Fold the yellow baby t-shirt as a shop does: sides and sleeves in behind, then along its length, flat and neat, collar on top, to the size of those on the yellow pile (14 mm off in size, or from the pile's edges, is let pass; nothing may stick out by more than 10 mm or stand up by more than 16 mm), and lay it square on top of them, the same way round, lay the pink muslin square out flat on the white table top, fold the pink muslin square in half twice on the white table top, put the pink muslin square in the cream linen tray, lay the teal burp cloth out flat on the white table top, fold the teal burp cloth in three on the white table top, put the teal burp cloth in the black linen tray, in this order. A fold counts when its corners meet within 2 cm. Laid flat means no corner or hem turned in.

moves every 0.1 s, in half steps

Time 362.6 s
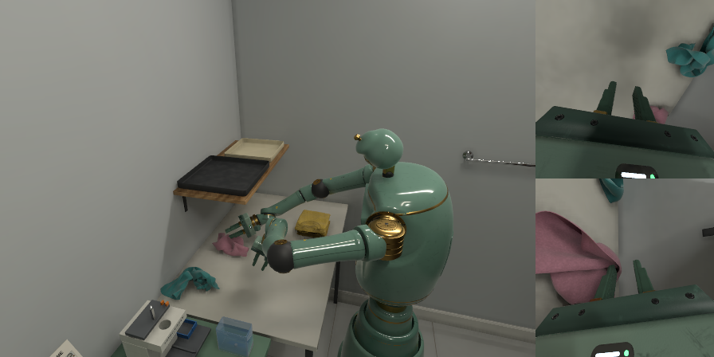C526 R444736585409528470473404491030e557686602 L483731520465593510412463530030e506658445

hold
hold
R501498498
R502498497
R503500495
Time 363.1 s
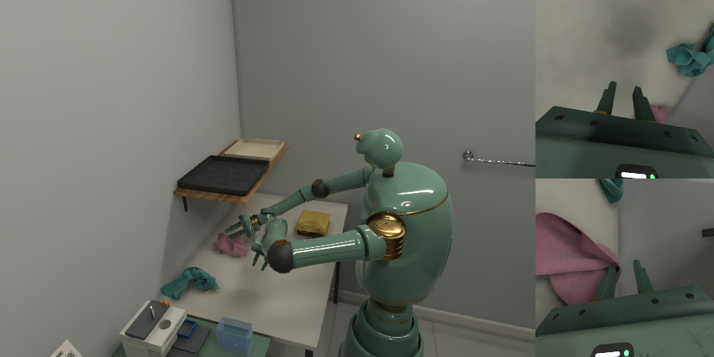C526 R444736584409528471473404491030e558686602 L483731520465593510412463530030e506658445

R503500495
R503498495498500499500
R504498493
hold
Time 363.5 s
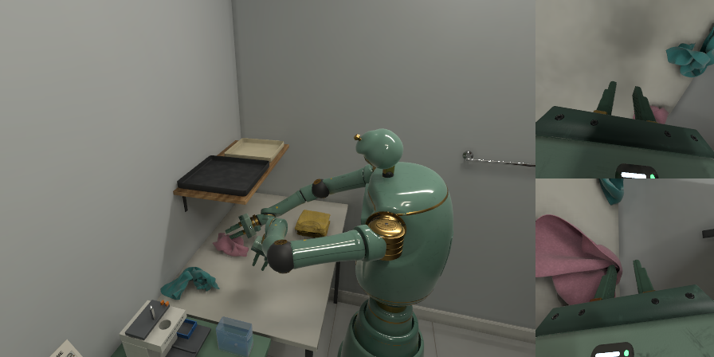C526 R444736583409529470472404492030e558687603 L483731520465593510412463530030e506658445

R502500494
hold
R498500496
R497498498
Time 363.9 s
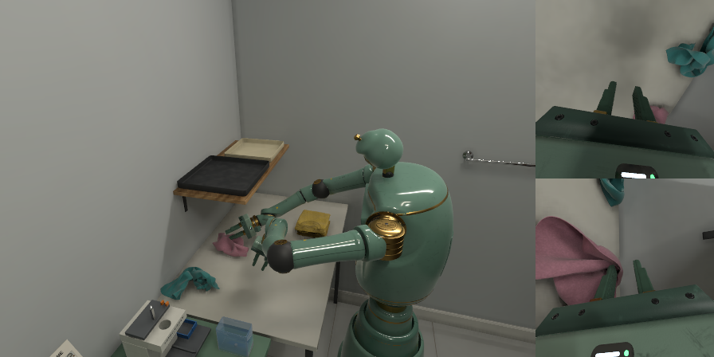C526 R444736582409529470472404492030e558687602 L483731520465593510412463530030e506658445

R495498497
R494498498
hold
R497498498
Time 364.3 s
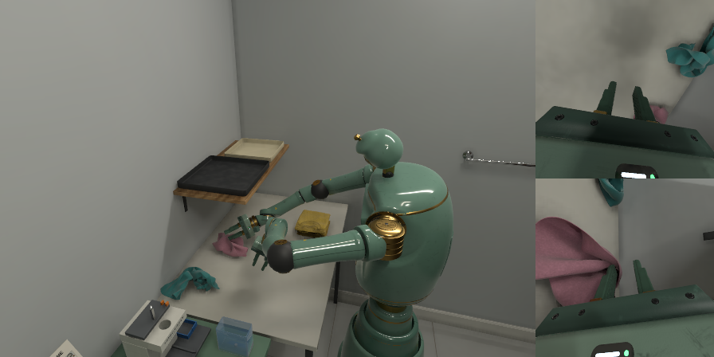C526 R443736582409529470472404492030e557686600 L483731520465593510412463530030e506658445

hold
R498498499
hold
hold
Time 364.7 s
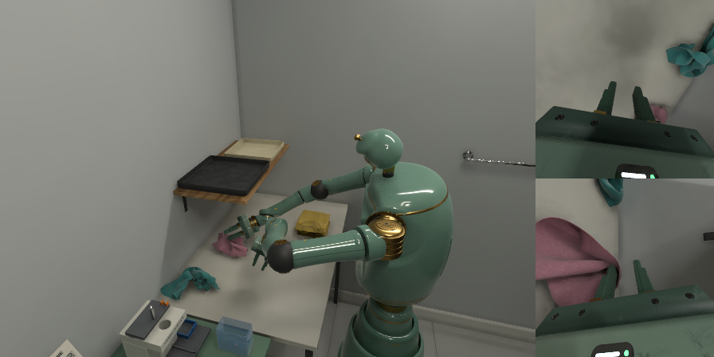C526 R442736582409529470473404492030e556686599 L483731520465593510412463530030e506658445

hold
R500498500
R499496502500502500500
R496494502
R496494502
hold
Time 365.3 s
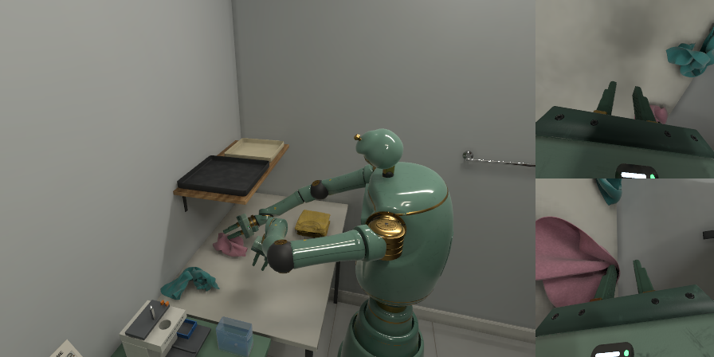C526 R442736582409529471472404492030e556686598 L483731520465593510412463530030e506658445

R498496499501500498494
R498498499
R501500498500500500495
R503504499
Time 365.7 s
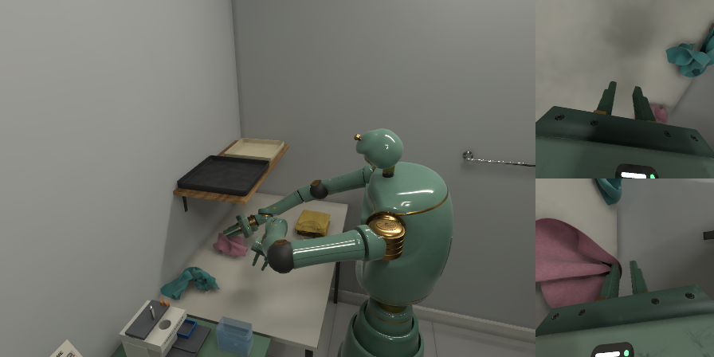C526 R441735582409529471472404491019e555685598 L483731520465593510412463530030e506658445

R503504502500500500494
R503506502
R503508502502500501496
R503506499
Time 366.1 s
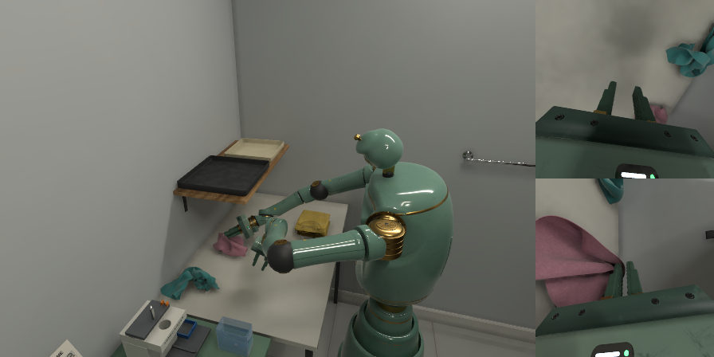C526 R442737583409529471472404491009e555686597 L483731520465593510412463530030e506658445

R503504499
R504504500
hold
R502500501
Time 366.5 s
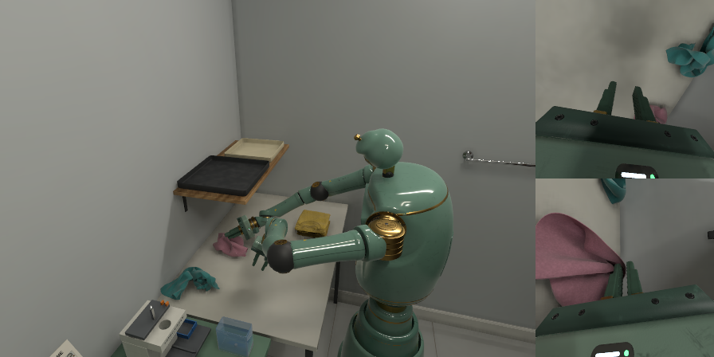C526 R442738583409529471472404491009e556687597 L483731520465593510412463530030e506658445

R500498500500500500503
R501500498500500500491
hold
hold
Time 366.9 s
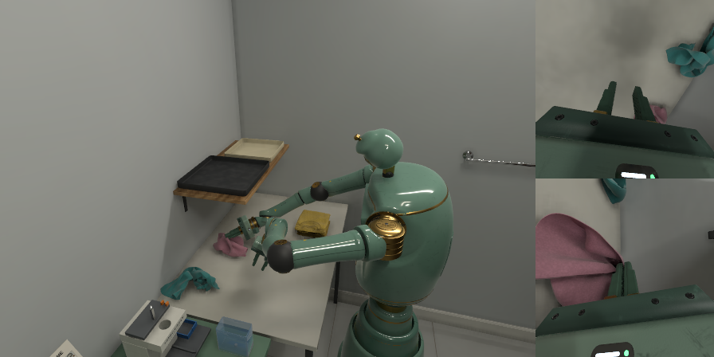C526 R442738582409529471472404491002e556687597 L483731520465593510412463530030e506658445

hold
hold
R502498501
hold
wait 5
